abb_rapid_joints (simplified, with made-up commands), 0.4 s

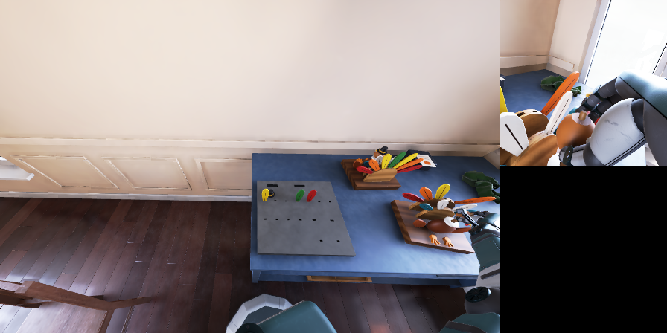R joints -12 73 46 -4 31, 902 205 196, 43 41 -81, 90 -24 36, 42, tips 15 18 124, 21 75 126, 3 74 125. Torso joints 667. Base. Head 70 50. Camera -33 245 855, 22 60 -77, 94 -34 0
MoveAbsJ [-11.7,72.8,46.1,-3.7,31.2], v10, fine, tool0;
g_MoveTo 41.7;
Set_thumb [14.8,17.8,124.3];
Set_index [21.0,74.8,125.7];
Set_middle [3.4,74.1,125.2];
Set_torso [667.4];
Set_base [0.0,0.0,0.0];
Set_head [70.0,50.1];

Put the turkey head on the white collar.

MoveAbsJ [-11.7,73.6,44.9,-3.4,30.4], v20, fine, tool0;
g_MoveTo 27.0;
Set_thumb [14.8,30.8,122.3];
Set_index [20.5,66.2,124.4];
Set_middle [4.2,69.1,124.5];
